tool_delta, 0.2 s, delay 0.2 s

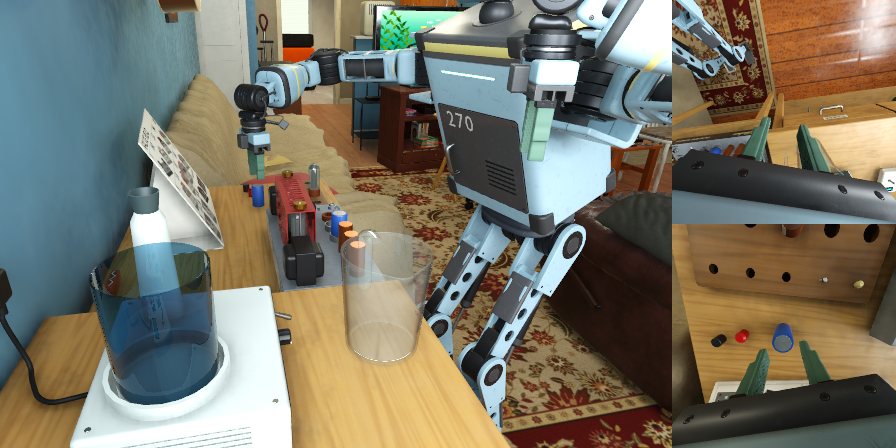R -221 396 1257, 1 100 0, 52 0 -86, 43. L 283 163 648, 0 100 0, -15 0 -99, 38. Base. Camera 496, 0 40 92, 100 -1 0

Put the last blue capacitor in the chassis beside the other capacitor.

R500500514500500500500 L500500500 B500500500
